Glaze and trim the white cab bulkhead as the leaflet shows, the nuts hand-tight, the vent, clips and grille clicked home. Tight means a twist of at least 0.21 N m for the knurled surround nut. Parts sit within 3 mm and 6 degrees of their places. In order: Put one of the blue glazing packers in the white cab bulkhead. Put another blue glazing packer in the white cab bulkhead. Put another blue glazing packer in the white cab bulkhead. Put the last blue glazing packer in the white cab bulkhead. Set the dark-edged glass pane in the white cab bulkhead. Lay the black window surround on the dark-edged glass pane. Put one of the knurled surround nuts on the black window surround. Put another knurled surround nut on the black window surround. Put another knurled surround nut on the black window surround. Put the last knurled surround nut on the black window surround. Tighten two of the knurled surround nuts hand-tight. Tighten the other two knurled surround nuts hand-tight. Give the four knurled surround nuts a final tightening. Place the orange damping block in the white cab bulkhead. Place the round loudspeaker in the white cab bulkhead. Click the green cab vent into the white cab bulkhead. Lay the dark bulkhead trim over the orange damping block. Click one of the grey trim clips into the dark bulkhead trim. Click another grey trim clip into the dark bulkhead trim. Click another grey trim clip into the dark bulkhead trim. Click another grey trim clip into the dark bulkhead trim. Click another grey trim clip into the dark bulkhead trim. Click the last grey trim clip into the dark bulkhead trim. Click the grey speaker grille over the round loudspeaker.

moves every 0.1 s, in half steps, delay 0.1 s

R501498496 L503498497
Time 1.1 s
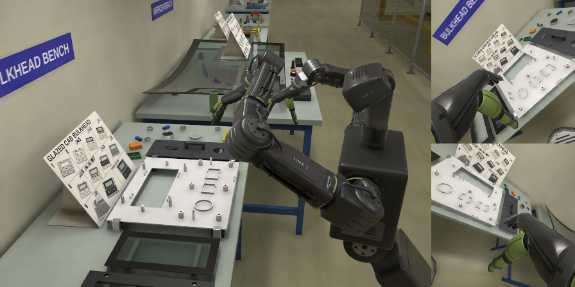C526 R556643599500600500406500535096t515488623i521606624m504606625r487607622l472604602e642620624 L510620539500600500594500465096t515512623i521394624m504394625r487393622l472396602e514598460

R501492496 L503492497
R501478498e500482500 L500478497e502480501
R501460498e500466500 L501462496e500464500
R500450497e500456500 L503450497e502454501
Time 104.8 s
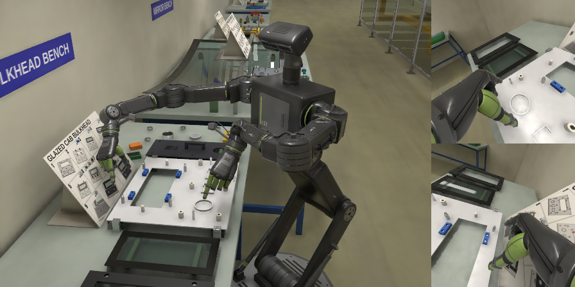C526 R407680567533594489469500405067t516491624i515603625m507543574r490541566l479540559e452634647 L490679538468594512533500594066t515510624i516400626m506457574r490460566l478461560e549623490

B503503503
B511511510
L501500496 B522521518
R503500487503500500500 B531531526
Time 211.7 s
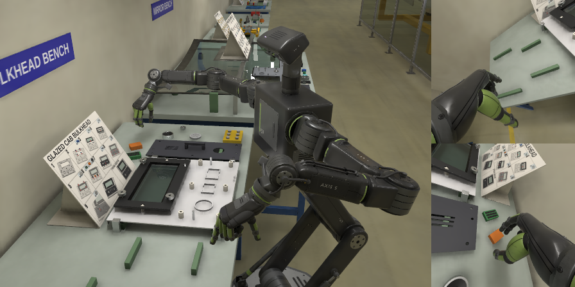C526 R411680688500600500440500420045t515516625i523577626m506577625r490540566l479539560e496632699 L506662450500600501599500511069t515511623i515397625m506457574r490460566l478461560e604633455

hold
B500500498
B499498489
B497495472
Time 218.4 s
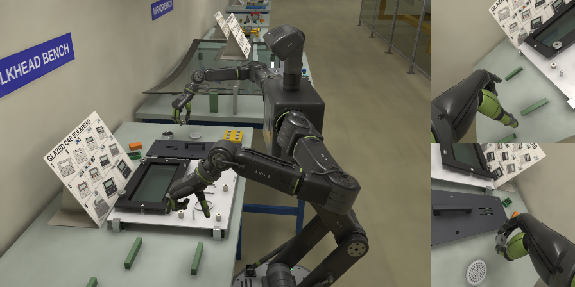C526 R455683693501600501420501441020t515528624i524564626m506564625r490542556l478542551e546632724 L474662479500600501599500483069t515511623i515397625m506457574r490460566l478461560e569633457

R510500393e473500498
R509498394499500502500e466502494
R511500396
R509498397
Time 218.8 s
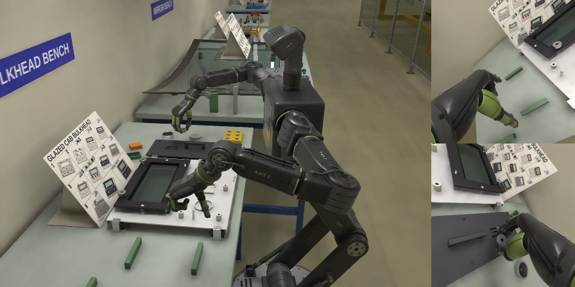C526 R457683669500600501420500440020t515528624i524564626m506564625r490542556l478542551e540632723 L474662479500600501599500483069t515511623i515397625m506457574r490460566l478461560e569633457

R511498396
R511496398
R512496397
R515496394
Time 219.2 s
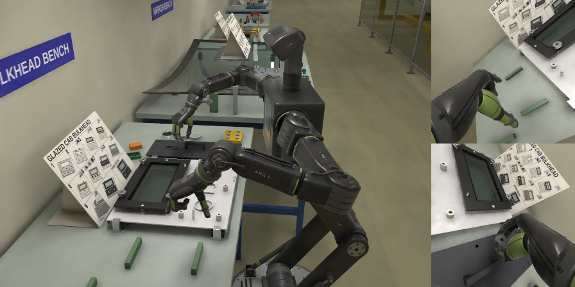C526 R459683646500600500420500440020t515528624i524564626m506564625r490542556l478542551e528635719 L474662479500600501599500483069t515511623i515397625m506457574r490460566l478461560e569633457

R514496391e415508451
R513496393e413506441
R511498398e419512435
R511502404e425514430
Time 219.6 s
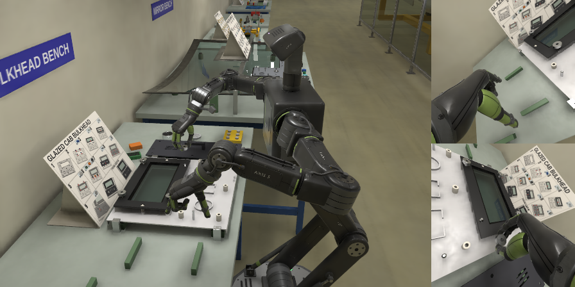C526 R462682622500600500420500440020t515528624i524564626m506564625r490542556l478542551e509637708 L474662479500600501599500483069t515511623i515397625m506457574r490460566l478461560e569633457

R507508424e443510443
R504516456499498502500
R503516484
hold
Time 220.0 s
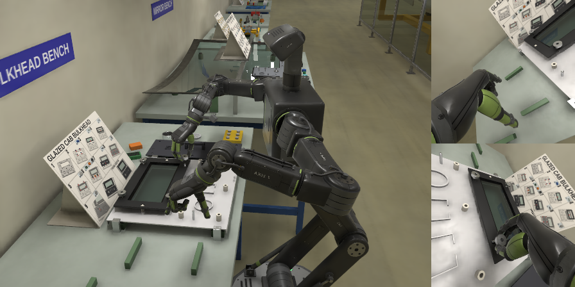C526 R463685605500600500420500440020t515528624i524564626m506564625r490542556l478542551e497640696 L474663479500600501599500483069t515511623i515397625m506457574r490460566l478461560e569633457

R503500503
Ri498490497r500501499
hold
hold
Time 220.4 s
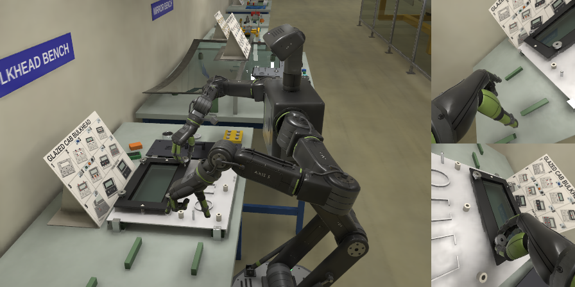C526 R463686605500600500420500440020t515528624i524564626m506564625r490542556l478542551e497640696 L474662479500600501599500483069t515511623i515397625m506457574r490460566l478461560e569633457

hold
hold
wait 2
R502498504
hold
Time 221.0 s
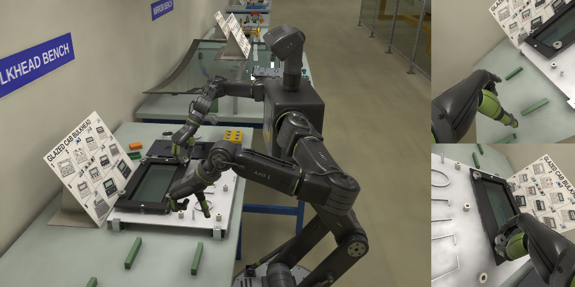C526 R463686605500600500420500440020t515528624i524564626m506563625r490543556l478542551e497641696 L474662479500600501599500483069t515511623i515397625m506457574r490460566l478461560e569633457

hold
R503498503
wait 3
R502500501
R502504501
R502508501
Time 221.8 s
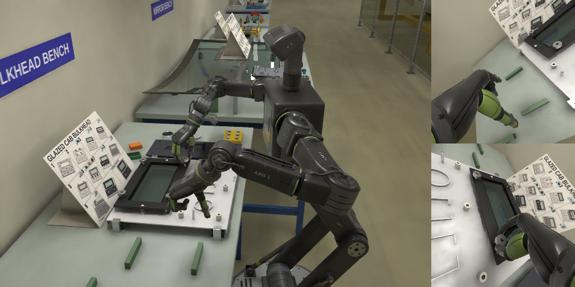C526 R463686605500600500420500440020t515528624i524564626m506563625r490543556l478542551e497641696 L474662479500600501599500483069t515511623i515397625m506457574r490460566l478461560e569633457

R502508501
R502506501
R502504501
R501502498
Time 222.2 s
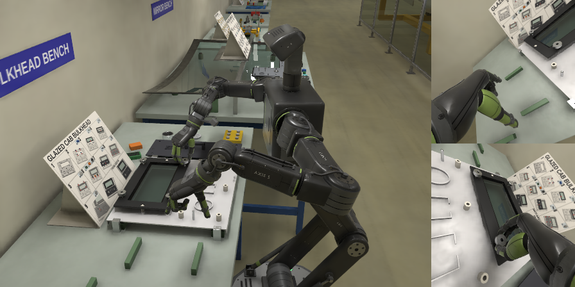C526 R463688605500600500420500440020t515528624i524564626m506563625r490543556l478542551e497642696 L474662479500600501599500483069t515511623i515397625m506457574r490460566l478461560e569633457

R504502501
R506500505
R503500508
R499500507i498489496m501493497
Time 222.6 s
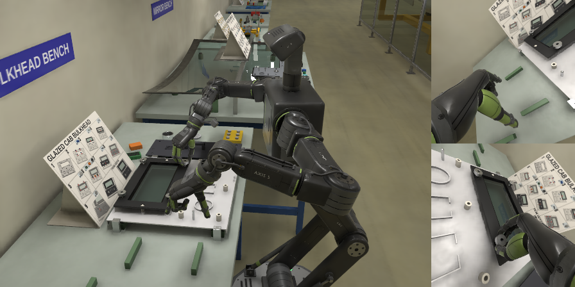C526 R463689605500600500420500440020t515528624i524564626m506564625r490543556l478542551e498642696 L474662479500600501599500483069t515511623i515397625m506457574r490460566l478461560e569633457

R499500504
R499500502
R500500500
R501500498
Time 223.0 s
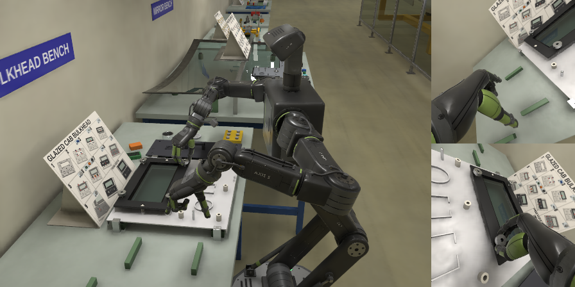C526 R463689605500600500420500440021t515528624i524563625m507563625r490543556l478542551e498642696 L474662479500600501599500483069t515511623i515397625m506457574r490460566l478461560e569633457

R503500500
R503502503
hold
R503502503
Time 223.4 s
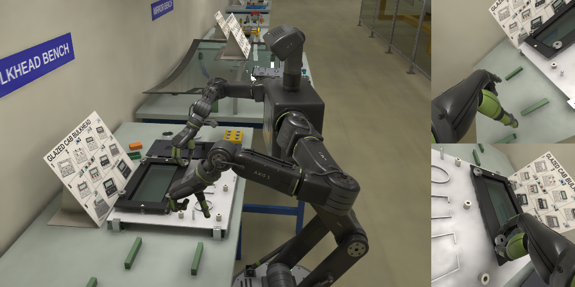C526 R463689605500600500420500440021t515528624i524563625m507563625r490543556l478542551e498643696 L474662479500600501599500483069t515511623i515397625m506457574r490460566l478461560e569633457

hold
hold
R505500504501546498500
R505500504501590498500
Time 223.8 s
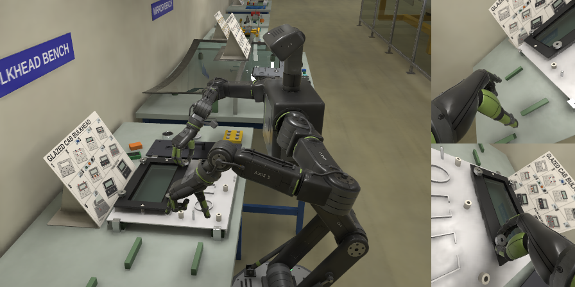C526 R463690605500600500418500443021t515528624i524564625m507564625r490543556l478542551e498643696 L474662479500600501599500483069t515511623i515397625m506457574r490460566l478461560e569633457

R503500503500606500500
R503500503499598502500e455522414
R503500503500564503500
R503500503502524501500t504516496
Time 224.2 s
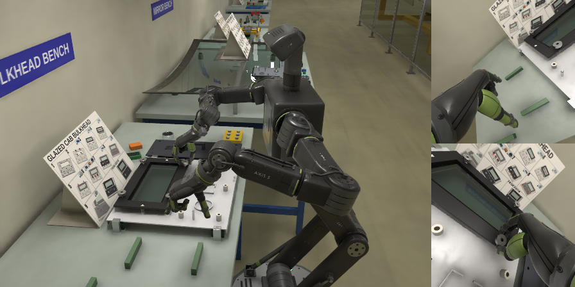C526 R463690605500600499401500511021t514528624i524564625m507564625r490543556l478542551e489648681 L474662479500600501599500483069t515511623i515397625m506457574r490460566l478461560e569633457

hold
hold
Rt502512497i498492498m500495499 L487488521
R502498501t500504499i499497499m500498499 L470480541500498500500
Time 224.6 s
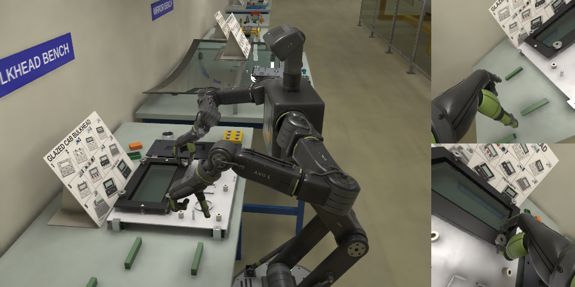C526 R463690605500600500401500516021t516528624i524564625m507564625r490543556l478542551e488648678 L474662480500600501599500483069t515511623i515397625m506457574r490460566l478461560e569633457

Rt499499500i500501500m500501500 L451484560500492500500
Rt499497500i500503500m500503500 L436492574500486500500
R503496503t500495500i500505500m500505500 L431494583499484502500
R503490503t500489500i500511500m500512500r500498504l500499504 L431494583499486502500
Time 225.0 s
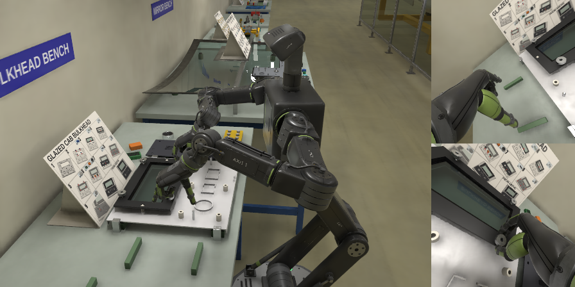C526 R463690605500600500401500516026t515525624i524567625m507566625r490543556l478542551e488648678 L462660493500600501600500490069t515511623i515397625m506457574r490460566l478461560e555629456

Rt500492500i500509500m500509500r500499503l500499503 L431496583500488500500
Ri500505500r500498506l501498505 L430498582500488500500e395474531
Rt500499500m499501500r500499504l500500503 L427498585499486502500e394468541
Rl500501503 L430496585499486502500e395474552
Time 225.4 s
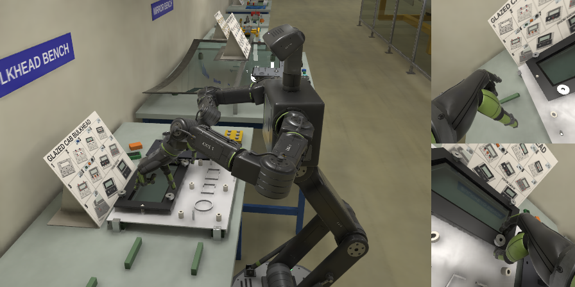C526 R463689605500600500401500516044t515517624i524576625m507576625r490541561l478540555e487648678 L445660511500600501600500500069t515511623i515397625m506457574r490460566l478461560e531623461

Rr500500502l500500503 L431496586499488502500e399482559
Rr500500502l500500502 L431496586499488502500e406482567
Rr500500502 L429496586500488503500
Rr500500502l501499501 L429500586499488502500
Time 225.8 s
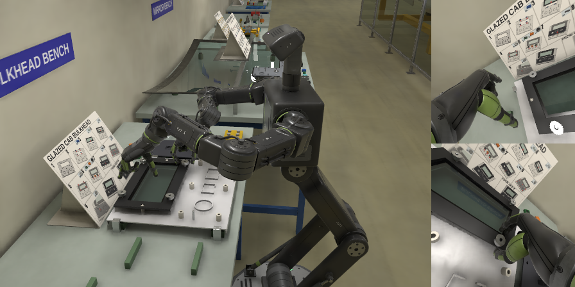C526 R463689605500600500401500516044t515517624i524576625m506576625r490540564l478540558e487648678 L429659530500600500600500510069t515511623i515397625m506457574r490460566l478461560e509618474

Rr500500502l501499501 L429506586500486500500
L432518579500484500500
L451550560
L472578536e470532541
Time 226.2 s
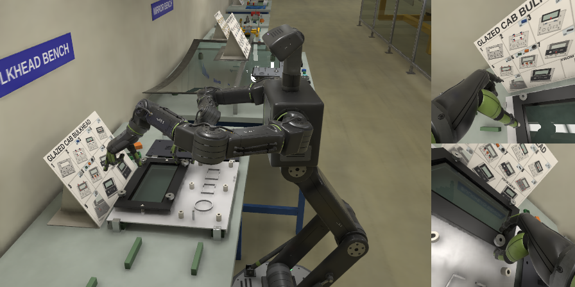C526 R463689606500600500401500516044t515517624i524576625m506576625r490540566l479539559e487648678 L414663548501600500598499520069t515511623i515397625m506457574r490460566l478461560e492617493

L488584514500500503500
L497570500
L503542497
hold
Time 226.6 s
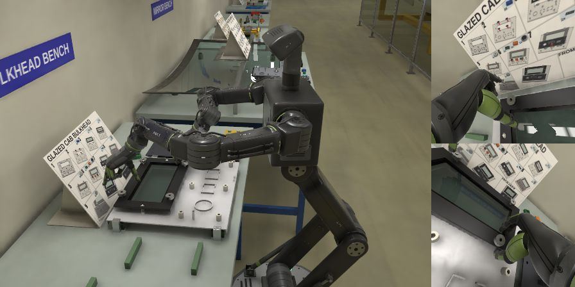C526 R463689606500600500401500516044t515517624i524576625m506576625r490540566l479539559e487648678 L411680550500600500598500520069t515511623i515397625m506457574r490460566l478461560e487624498

hold
hold
hold
L503498500
R501498498 L506496500
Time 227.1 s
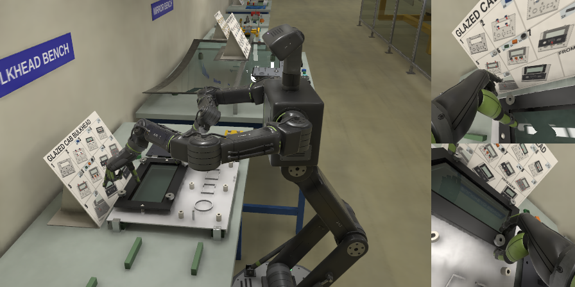C526 R463689606500600500401500516044t515517624i524576625m506576625r490540566l479539559e487648678 L411680550500600500598500520069t515511623i515397625m506457574r490460566l478461560e488625498

L507496501
hold
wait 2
Li501498500m500500502
Li503498500m499498516
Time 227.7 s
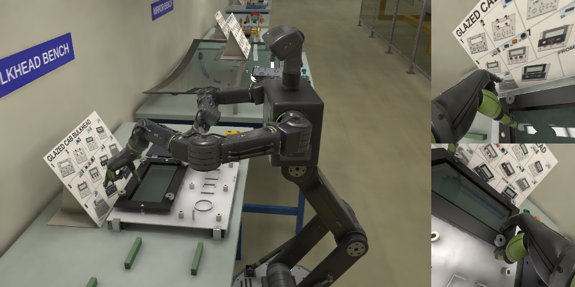C526 R463689605500600500401500516044t515517624i524576625m506576625r490540566l479539559e487648678 L412680550500600500598500520069t515511623i515397625m506457574r490460566l478461560e488625498

Lt500501500i506498500m499485536
Li507498500m500453546
Lt500501500m501442532
Li503499500m501459512
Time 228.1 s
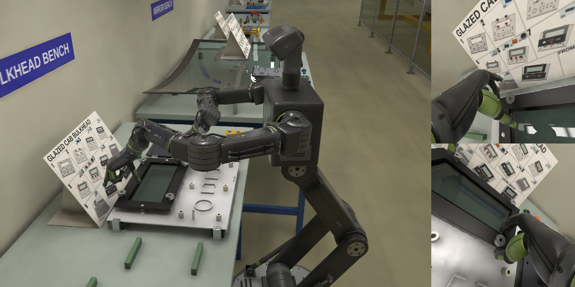C526 R463689605500600500401500516044t515517624i524576625m506576625r490540566l479539559e487648678 L412680550500600500598500520079t515512623i521395624m505440613r490460566l478461560e488625498

Lm501478500
hold
Lt500498501i500502501m500502500
R503498500500494500500 L503512500t500487501i500512501m500512500
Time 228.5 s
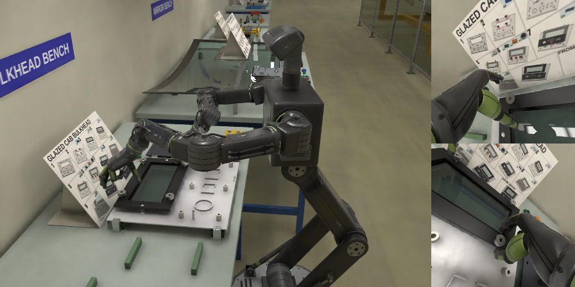C526 R463689605500600500401500516044t515517624i524576625m506576625r490540566l479539559e487648678 L412680550500600500598500520096t515512623i524394624m506395625r490460566l478461560e488625498

R503498500500484500500 L501534498m500512500
R500498500500476500500 L501542498t500488501i500511500m500512500
R500498500500474500500 L504536501i500510499m500512500
R502498501500472500500 L504522501i500511500m500512500
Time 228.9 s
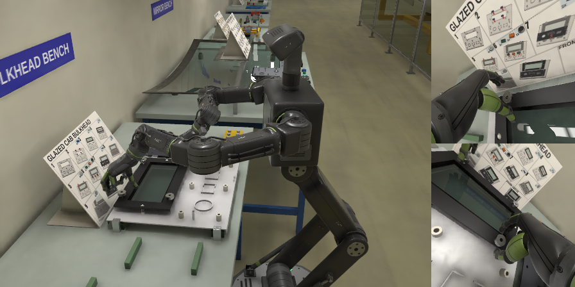C526 R463689605500600500400500505044t515517624i524576625m506576625r490540566l479539559e488647680 L411686550500600500598500520077t515499626i524407626m506408625r490460566l478461560e488628498

R503498500500468500500 Lt500498498i500512500m500511500
R503498500499466502500 Lt500493499i500506500m500505500
R502498501499464502500 Lt500491500i500505500m500504500
R502498501498462499500e518484531 Lt500489500i500503500
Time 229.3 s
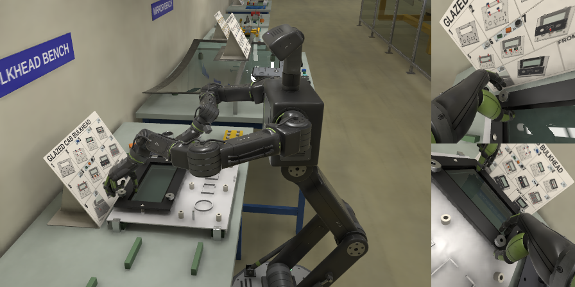C526 R463689605500600500402500482044t515517624i524576625m506576625r490540566l479539559e491646686 L412689550500600500598500520057t515494625i524421625m506422625r490460566l478461560e488630498

R502498501498462499500 Lt500495500i500504500m500505499r500500499e497494503
R502498501500462500500 Lt500500499i500501500m500501500r500501500
R502498501500464500500 Lt500494499i500503499m500503499r500500499
R502498501500464500500 Lt501481497i499509499m500507498r500500497l501500498
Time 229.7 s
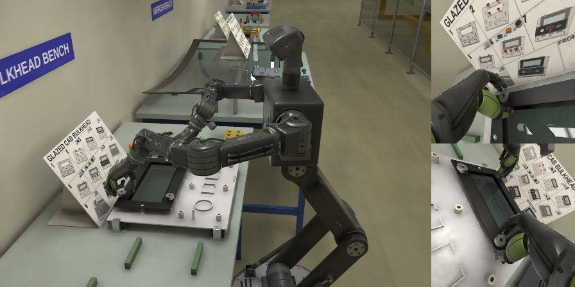C526 R463689605500600500411500454044t515517624i524576625m506576625r490540566l479539559e495643693 L412689550500600500598500520046t515485624i524424625m506425625r490460566l478461560e488629498

R502498501499462502500 Lt500498500i500499500m500498500r500499500l501500500
R502498501497462500500 Lr500500501
R503498500498464499500 Ll500500501
R501498498500462500500
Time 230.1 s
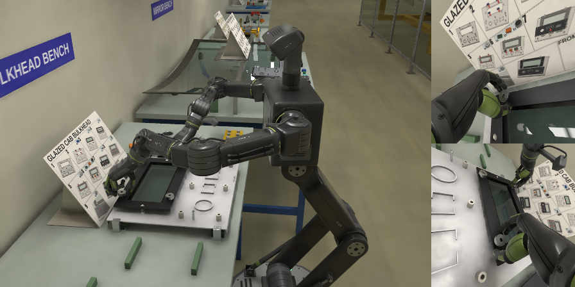C526 R463689605500600500428500431044t515517624i524576625m506576625r490540566l479539559e499642697 L412689550500600500598500520039t515479624i523426625m506425625r490460565l479461559e488629498

R501500498500462500500
R502500501500462500500
R502498501500462500500
R503498500500462500500
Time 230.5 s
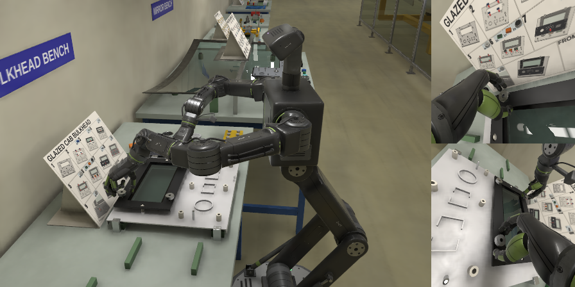C526 R463689605500600500450500413044t515517624i524576625m506576625r490540566l479539559e499641698 L412689550500600500598500520044t515482624i524424625m506424625r490460566l479461559e488629498

R503498497499462502500
R501498498499462502500
R502498501500462500500
R503498500500462500500
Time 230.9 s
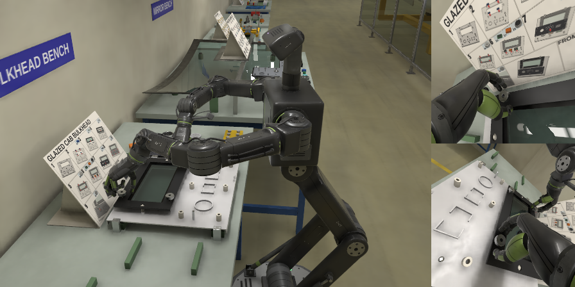C526 R463689605500600499477499403044t515517624i524576625m506576625r490540566l479539559e499641697 L412689550500600500598500520044t515483624i524424625m506424625r490460566l479461559e488629498

R503500500500462500500
R503500500502462501500
R501498498502462501500e481502476
R501498498500462500500
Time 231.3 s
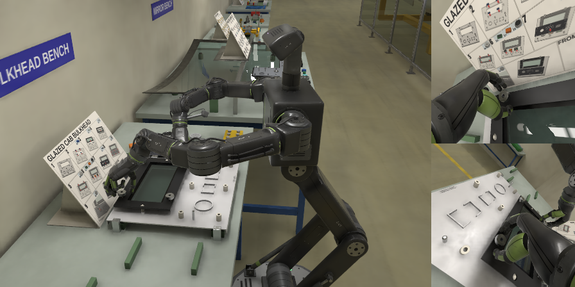C526 R463689605500600500506500400044t515517624i524576625m506576625r490540566l479539559e496642694 L412689550500600500598500520044t515483624i524424625m506424625r490460566l479461559e488629498

R503498500500462500500
R503500500500464500500
R503500500500464500500
R503498500500464500500
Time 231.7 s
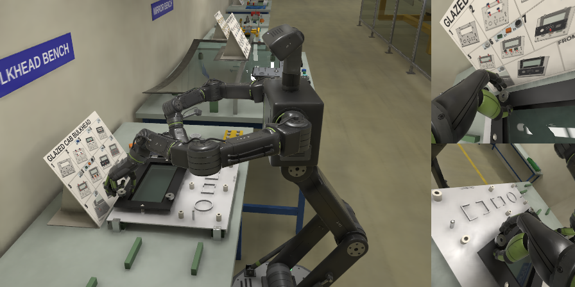C526 R463689605500600500533500406044t515517624i524576625m506576625r490540566l479539559e493643689 L412689550500600500598500520044t515483624i524424625m506424625r490460566l479461559e488629498

R502498501500468500500
R503498500502474501500e485496477
R503498500502478501500
R502498501500480500500
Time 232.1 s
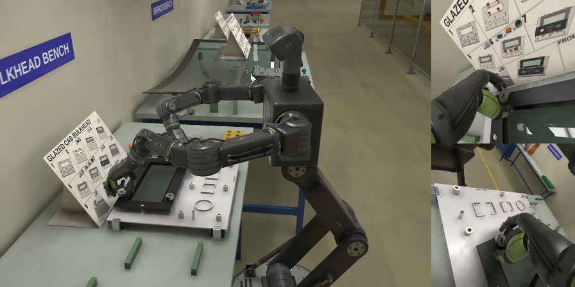C526 R463689605500600500555500417044t515517624i524576625m506576625r490540566l479539559e489644684 L412689550500600500598500520044t515483624i524424625m506424625r490460566l479461559e488629498

R502498501500480500500
R503498500500486500500
hold
hold
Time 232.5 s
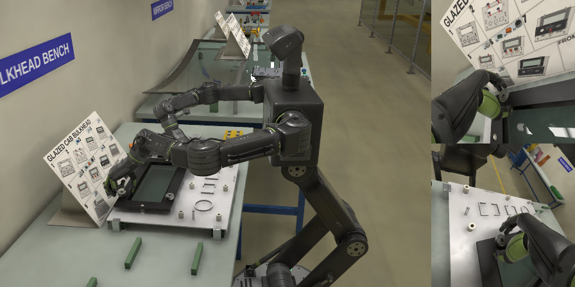C526 R463689605500600500566500425044t515517624i524576625m506576625r490540566l479539559e488644681 L412689550500600500598500520044t515483624i524424625m506424625r490460566l479461559e488629498

hold
hold
R512500523t500502500i500498500m500498500 L514498478t500495500i500504500m500504500
R514500541t501511498i499495499m500496499r500500499l500500499 L524496463500498500500
R491498526t500505500i500496500m500496500r501500500l501500500 L525494492i500504500m500504500
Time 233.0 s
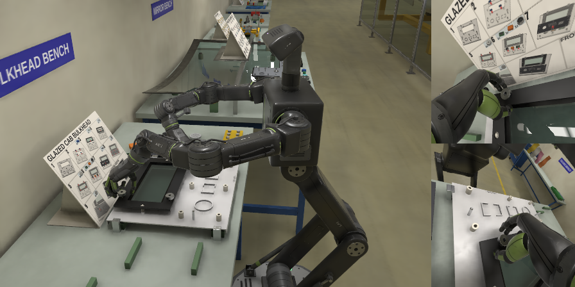C526 R464690608500600500566500425042t515518624i524575625m506575625r490540566l479539559e489644682 L413689547500600500598500520040t515480624i524426625m506426625r490460566l479461559e489629496

R466498497t501512498i499495499m500494498r500500499l500500499e481492470 L517494536t500493499r500500499l500500499
R458498472t502522494i499489498m499484496r500500497l500500498 L496498554t501483496i499512498m500507498r500500497l500500497
R469498460502502501500t503530489i498484496m499477493l500500497 L476500556t502473491i499523496m500511496
R493498459t502519492i497482496m500486495r500500497 L465500541t503473489i498523495m500516494r500500497l501500497
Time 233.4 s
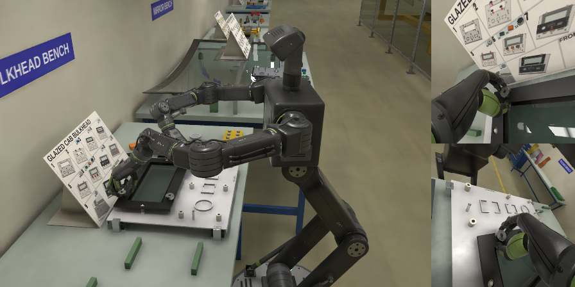C526 R459689605501600500567499426019t517538620i525576625m506568623r490540564l479539558e487643680 L413689550500600499597501523026t516467622i524425625m505426625r490460564l479461558e488629497

R522498469t498478505i499498500m501508503r500500502l500500502 L462498517t499515504i501498501m501502500r500500502l500500502
R546498487t497466509i501509502r500500502l500500502 L471494478t497527508r500500502l500500502e496496505
R554498507t498463508i501509503m500509504r500500502 L487494454t498524507l500500503
R545502533t503475503i501503501r500500502l500500501 L510496445t497511501r500500502
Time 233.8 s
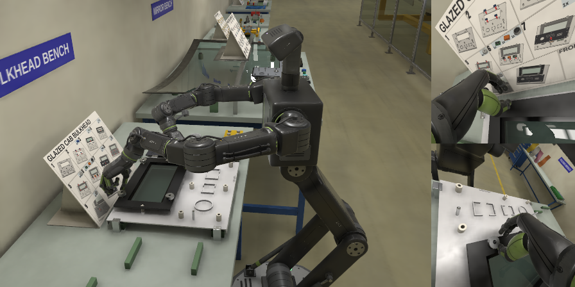C526 R463689600500600500566500425031t509524623i523570625m507570625r490540564l478539558e486644677 L406688552500600500598500521029t520474624i524431625m506430625r490460565l479461558e485630503

R532504549t509489501e523502544 L530500447t491503500i500499500
R503500545t506503501e518494534 L544500461t486500500
R475496532t501513500 L545500491t489494499
R456498512t500514499 L532502527t498497500
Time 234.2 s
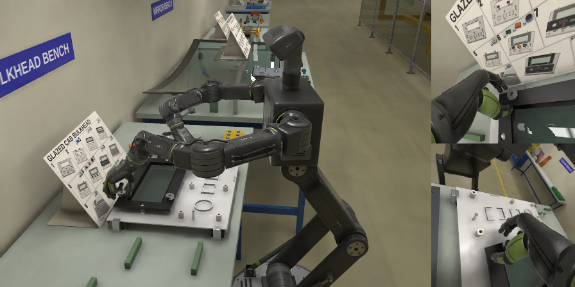C526 R467690609500600500566500425047t516509625i524571626m506571625r490540566l478539559e490643686 L413688544500600500598500521037t514481625i524429625m506429625r490460566l479461560e490629494

R448498493t499510499 L515502550t501498500
R454498471 L495500561
R467498459m499489498 L479500558t502499500i500510499
R495498459t500501500i497491499 L467500538i499509499m501504500
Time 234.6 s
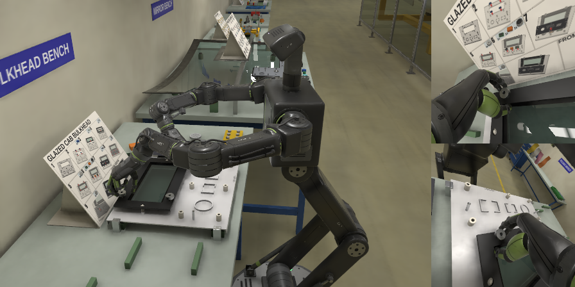C526 R458690605501600500567499426039t515521625i526579626m506573626r490540566l478539559e487643679 L413689552500600500598501522039t514478625i524426626m506423626r490460566l479461560e488630497

R526498467i498492499m500499500 L459498505i500502500m500506499e487498528
R548498484i500498500m500501500 L469496471i500499500m500502500
R556498506i500501500e512498529 L488496453
R546498529m500501500 L510498448m500499500
